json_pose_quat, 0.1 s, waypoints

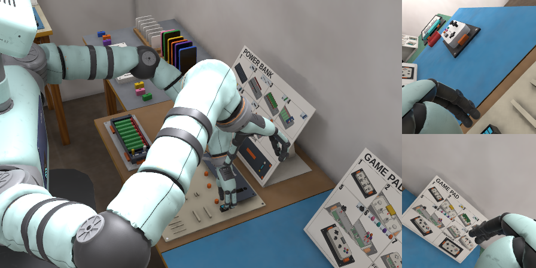R 478 -223 489, 0 0 -100, 100 0 0, 81, tips 13 -10 103, 18 89 104, 3 89 105. L 534 77 39, 0 0 -100, -21 98 0, 22, tips 13 -22 105, 20 -56 106, 6 -56 105. Base. Camera 218 -818 1064, 20 75 -63, 97 -24 2
{"right": {"position": [0.478, -0.223, 0.489], "rotation": [0.000, -0.707, -0.707, -0.001], "gripper": 0.081, "thumb": [0.013, -0.010, 0.103], "index": [0.018, 0.089, 0.104], "middle": [0.003, 0.089, 0.105]}, "left": {"position": [0.534, 0.077, 0.039], "rotation": [0.001, -0.107, 0.994, -0.001], "gripper": 0.022, "thumb": [0.013, -0.022, 0.105], "index": [0.020, -0.056, 0.106], "middle": [0.006, -0.056, 0.105]}, "base": [0.000, 0.000, 0.000]}

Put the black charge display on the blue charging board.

{"right": {"position": [0.478, -0.223, 0.488], "rotation": [0.001, -0.707, -0.707, 0.001]}, "left": {"position": [0.534, 0.077, 0.027], "rotation": [0.000, -0.109, 0.994, 0.000], "gripper": 0.025, "thumb": [0.013, -0.021, 0.105], "index": [0.020, -0.058, 0.106], "middle": [0.006, -0.058, 0.105]}}
